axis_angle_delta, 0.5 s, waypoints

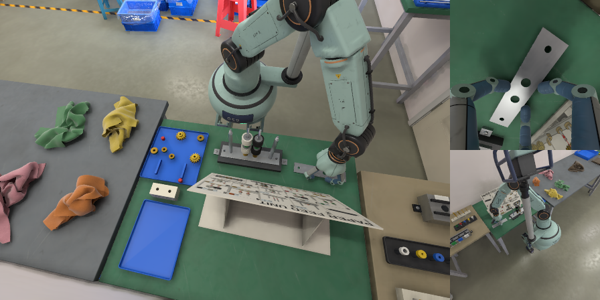R 287 340 764, 0 0 -100, 100 -5 0, 48, tips 0 -34 136, 26 16 136, -26 16 136. Base. Camera 626 71 1484, -47 -11 -88, -18 98 -3

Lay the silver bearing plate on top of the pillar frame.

position: 0.0 0.0 0.6; rotation: -0.13 -0.49 -0.86 0.5; gripper: 3.1; thumb: 0.0 0.4 -0.2; index: -0.2 -0.2 -0.2; middle: 0.2 -0.2 -0.2
base: 0.0 0.0 0.0
